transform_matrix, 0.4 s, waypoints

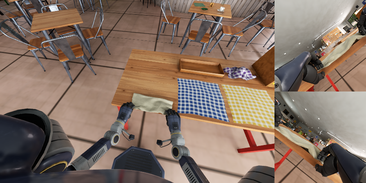R 416 -130 0, 73 16 -67, 66 14 74, 17, tips 15 32 124, 21 64 125, 4 64 125, -13 61 122, -27 63 109. L 414 114 0, 73 -16 -66, -65 14 -75, 13, tips 15 -35 124, 21 -63 126, 4 -64 126, -13 -60 122, -28 -62 109. Base. Head 12 54. Camera 102 14 661, 57 12 -81, 20 -98 0
right matrix: -0.208 0.655 0.726 0.416 0.978 0.139 0.156 -0.130 0.001 0.742 -0.670 0.000; gripper: 0.017; thumb: 0.015 0.032 0.124; index: 0.021 0.064 0.125; middle: 0.004 0.064 0.125; ring: -0.013 0.061 0.122; little: -0.027 0.063 0.109
left matrix: -0.210 -0.649 0.732 0.414 -0.978 0.140 -0.156 0.114 -0.002 -0.748 -0.664 0.000; gripper: 0.013; thumb: 0.015 -0.035 0.124; index: 0.021 -0.063 0.126; middle: 0.004 -0.064 0.126; ring: -0.013 -0.060 0.122; little: -0.028 -0.062 0.109
base: 0.000 0.000 0.000
head: 0.201 0.949

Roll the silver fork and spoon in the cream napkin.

right matrix: -0.209 0.631 0.747 0.415 0.978 0.133 0.160 -0.130 0.002 0.764 -0.645 0.005; gripper: 0.006; thumb: 0.015 0.035 0.124; index: 0.021 0.057 0.125; middle: 0.004 0.056 0.125; ring: -0.013 0.054 0.122; little: -0.028 0.056 0.109
left matrix: -0.211 -0.628 0.749 0.413 -0.978 0.135 -0.161 0.113 0.000 -0.767 -0.642 0.004; gripper: 0.004; thumb: 0.016 -0.042 0.122; index: 0.021 -0.056 0.124; middle: 0.004 -0.058 0.125; ring: -0.013 -0.055 0.122; little: -0.028 -0.057 0.109
head: 0.199 0.949
